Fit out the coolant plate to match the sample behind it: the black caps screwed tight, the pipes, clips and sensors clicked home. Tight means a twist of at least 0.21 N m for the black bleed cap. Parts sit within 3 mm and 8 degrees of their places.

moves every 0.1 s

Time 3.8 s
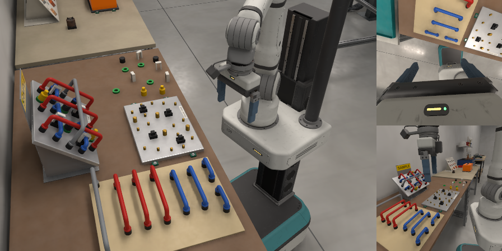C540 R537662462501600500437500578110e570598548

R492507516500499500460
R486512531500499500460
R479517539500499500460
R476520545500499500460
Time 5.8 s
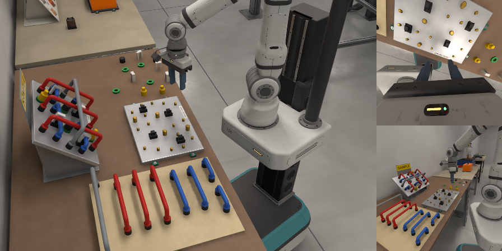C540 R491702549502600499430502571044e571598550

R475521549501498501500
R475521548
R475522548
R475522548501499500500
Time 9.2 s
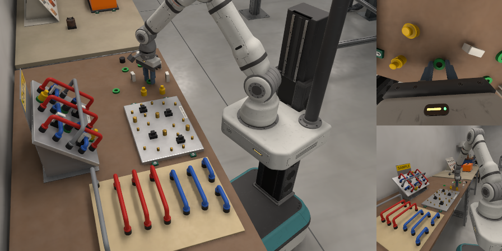C540 R458738611500600500425500566030e517618579

R509474482500497500500
R516473468500494500500
R521479457500492500500
R524487452500492499500
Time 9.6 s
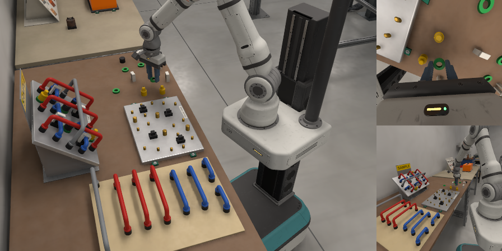C540 R465729597500600500419500559030e527610571

R525493449500491499500
R526495449499491500500
R526496449499491500500
R526496449499491500500
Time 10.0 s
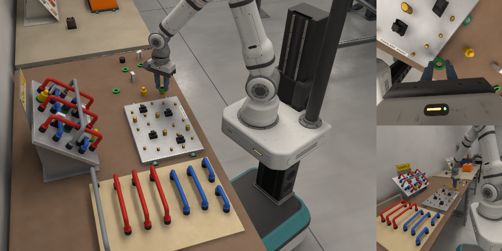C540 R476727577500600500413500549030e537604560

R525497448500491499500
R526497449500491499500
R525497449499491500500
R525496449499491500500
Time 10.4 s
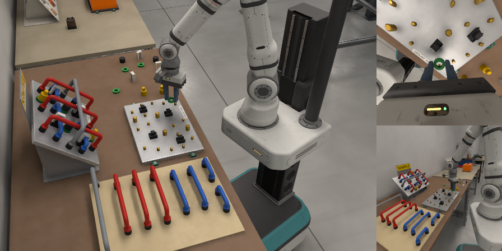C540 R487726556500600501407500537030e548600552

R526496448499491500500
R526497448499491499500
R525498448499491499500
R524499451499491499500
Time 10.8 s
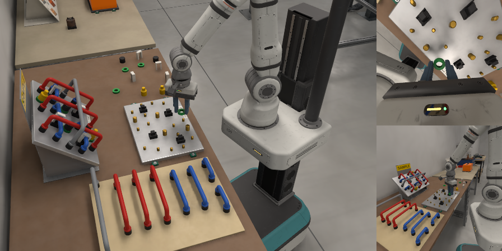C540 R497725535501600501403500525030e558599548

R518505463499494500500
R511511477499496500500
R505513489
R502511496
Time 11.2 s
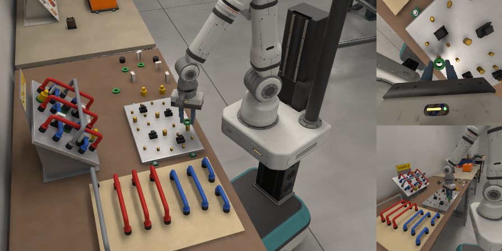C540 R502729527501600501402500520030e558599546

R500506499
hold
hold
hold
hold
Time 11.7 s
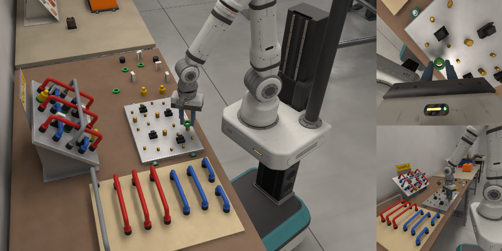C540 R502730527501600500402501520030e556599545

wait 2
R500507500
R500513500499500500500
R500517500
R500515501
